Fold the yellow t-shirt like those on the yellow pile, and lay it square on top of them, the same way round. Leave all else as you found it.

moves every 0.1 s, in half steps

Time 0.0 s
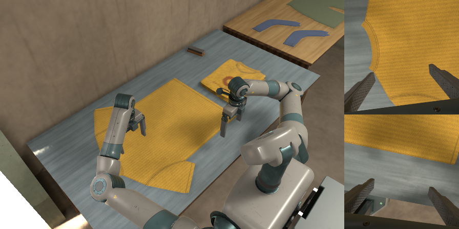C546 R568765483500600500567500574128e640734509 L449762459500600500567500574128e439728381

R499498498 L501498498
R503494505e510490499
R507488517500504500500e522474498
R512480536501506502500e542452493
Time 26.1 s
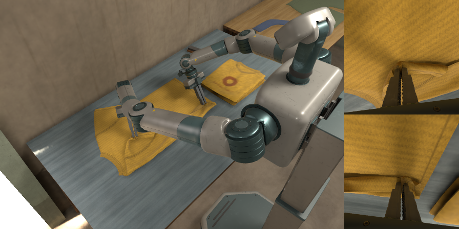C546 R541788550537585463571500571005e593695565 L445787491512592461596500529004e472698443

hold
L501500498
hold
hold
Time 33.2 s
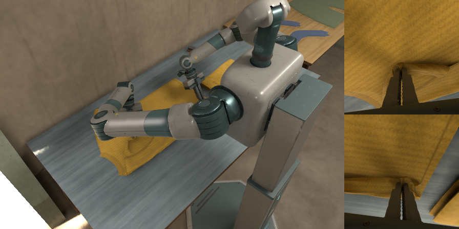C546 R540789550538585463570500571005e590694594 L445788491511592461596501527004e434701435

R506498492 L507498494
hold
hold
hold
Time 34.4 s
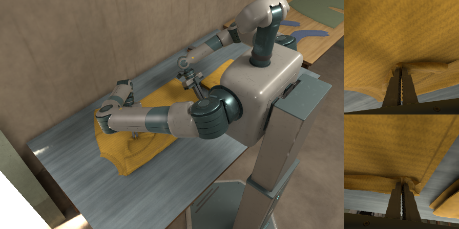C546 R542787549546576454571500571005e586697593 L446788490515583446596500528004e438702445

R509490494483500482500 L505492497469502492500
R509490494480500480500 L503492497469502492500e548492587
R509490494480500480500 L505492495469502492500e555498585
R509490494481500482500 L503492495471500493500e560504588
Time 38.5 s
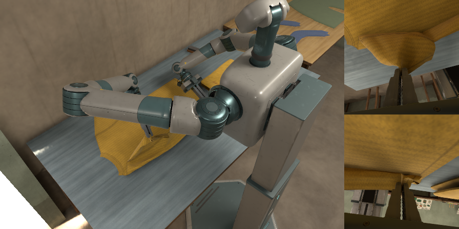C546 R547783545562547438571500571005e577705587 L470751460531582452584499554004e423655422

hold
hold
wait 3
L509498494500496500500
L519498485501490502500
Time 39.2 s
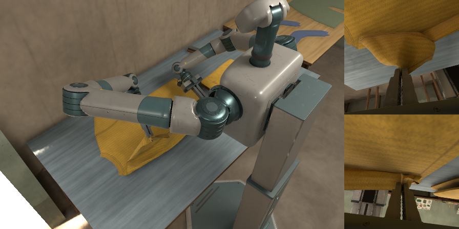C546 R547783545562547438571500571005e577705587 L470751460532582452584499555004e423655422

L531500477501484502500
L542500470503480503500e496494468
L552500463503476503500
L560500460505474503500
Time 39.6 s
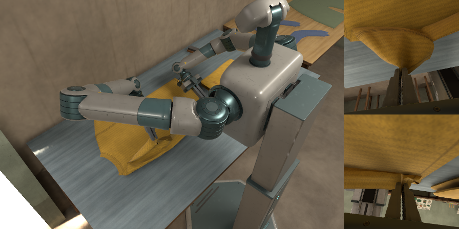C546 R547783545562547437571500571005e577705587 L477751456535583457577500564004e422654417

L563500457503472503500
L563502457503474503500
L564508454503476503500
L563514455503478503500e496536447
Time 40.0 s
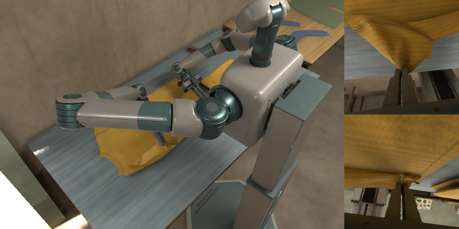C546 R547783545562547438571500571005e577705587 L487752448539585465566501575004e422655408

L559520458502482501500e499548455
L554522461502484501500e499542463
L543522468502488501500
L535516474502490501500
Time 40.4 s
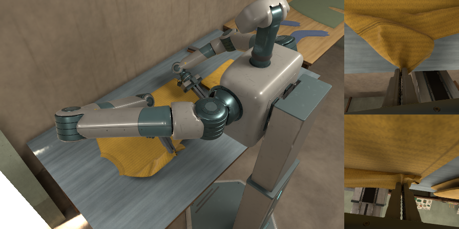C546 R547783545562547438571500571005e577705587 L497756441541586470558500581004e421662401

L521510484
hold
hold
hold
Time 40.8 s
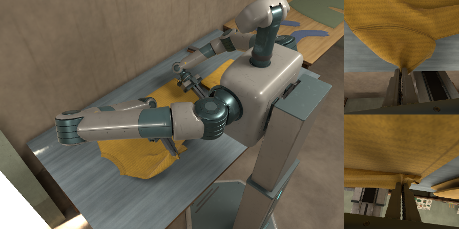C546 R547783545562547438571500571005e577705587 L499758439542586472556500583004e422663400

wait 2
L502500499
hold
L502500501
hold
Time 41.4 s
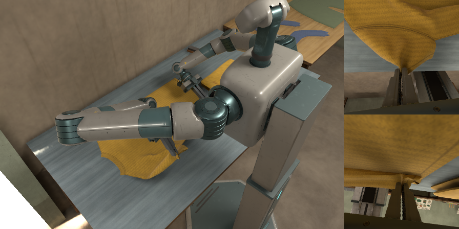C546 R547783545562547438571500571005e577705587 L499758440542586472556500583004e422664400

hold
hold
hold
L493494504498502501500
L482486511498506499500
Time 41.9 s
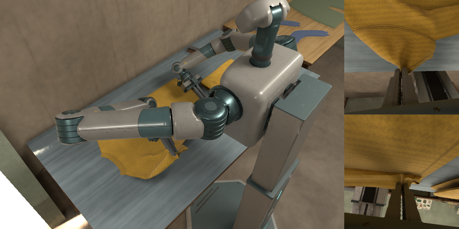C546 R547783545562547438571500571005e577705587 L498757440542586471557500582004e421663400

L468480521497512497500
L458476528495516495500
L448474532495520495500
L443474536495522495500
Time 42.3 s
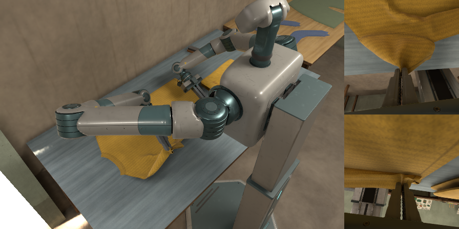C546 R547783545562547438571500571005e577705587 L490753445541584465565501576004e421660404

L439478537494524493500
L440482539492524494500e502488553
L440486540492524494500e504490561
L445490541492524494500e505492567
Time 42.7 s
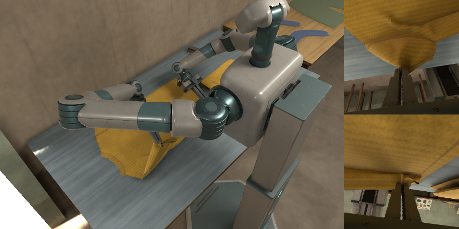C546 R547783545562547438571500571005e577705587 L479751452539581456575500566004e422658412

L447496543492524494500
L447502543490524494500
L448510545488522493500
L448516545485520491500
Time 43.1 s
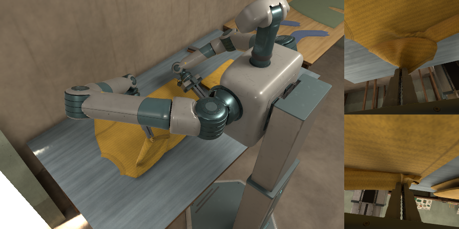C546 R547783545562547438571500571005e577705587 L470751460536576445583500555004e423659424

L448524545483518492500
L448532545483518492500
L449538542483518492500
L453542541483520492500
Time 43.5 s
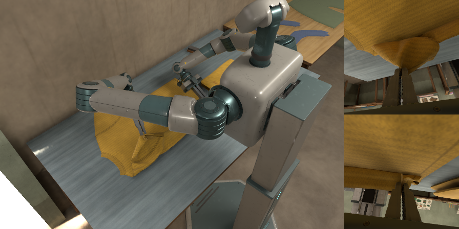C546 R547783545562547438571500571005e577705587 L460757468534567434589500546004e427667438

L458544536483518492500e540552589
L464544534484518494500
L467548531486514495500
L469552531489514497500
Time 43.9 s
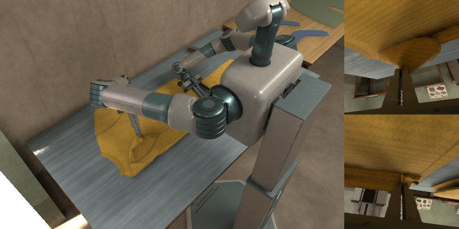C546 R547783545562547438571501571005e577705587 L454765475531559425593500538004e434676453

L470558528489512499500
R501498498 L474562527489512499500
L477564525489512499500
L483562521491512498500
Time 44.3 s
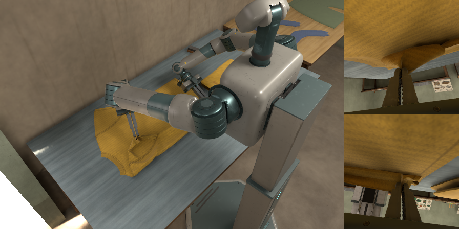C546 R547783545562547438571500571005e577705587 L449776480527552419595500532004e443689465

L487552514494510500500
L489540507496508501500
hold
hold
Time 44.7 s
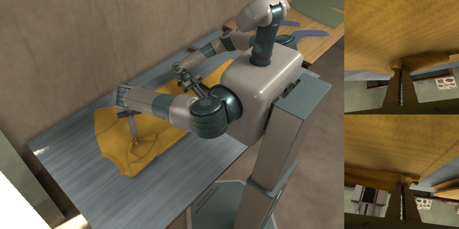C546 R547783545562547438571501571005e577705587 L447782482524550417596500528004e452699471

L501502496
L501500496
hold
L501498498500500500500
hold
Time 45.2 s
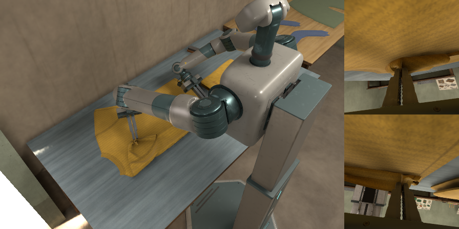C546 R547783545562547437571501571005e577705587 L447783482524550417596500528004e453699471

hold
R492496508505500503519 L500496506504500501520
R483492521508500506500 L496496518509500502500
R470488537511500510500 L492492531516500504500
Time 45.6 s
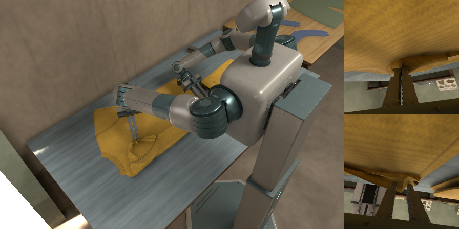C546 R546783547562549439571500571024e577704587 L447782483524552418596500528004e453698472

R464486545514500513500 L490490542522500507500e490468509
R458480546519500518500 L486486549527500507500e484454502
R458476544524500521500 L485482552531500508500
R460472537525500524500 L484480548533498508500
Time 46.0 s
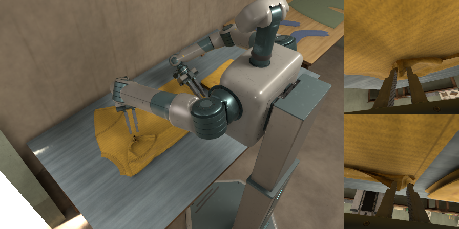C546 R539780555556561444571499571024e576698589 L445781492521564426596500527024e449691472

R464472534525500524500 L484476543534496510500
R466470529525500524500 L485474539534496510500
R468470527525500524500 L485472539532496510500
R468470527525500524500e521454517 L484470535531496508500
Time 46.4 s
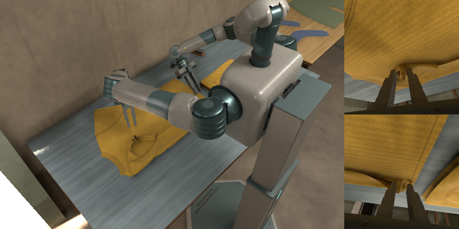C546 R532775561546576455571499571024e580690593 L442777500518579441596500529024e442681466

R468470529523500525500e519454516 L484470533531496508500
R468472529523500525500 L481468530534496510500
R468472529525500524500 L478470528534496510500
R470472528525500524500 L474470527532494510500
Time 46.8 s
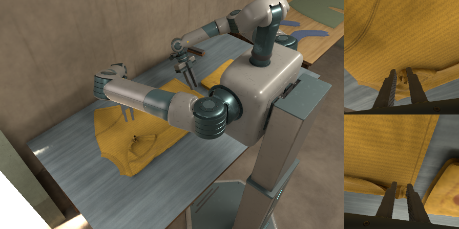C546 R527771566534588467571499571024e584683596 L438772506514589457595500531024e436672458

R470472527525500524500 L474470526532494510500
R470472527523500525500 L472468528532494510500e476460457
R470470527525500524500 L472468528532494510500e478462456
R471470524525500524500 L472468528530494511500
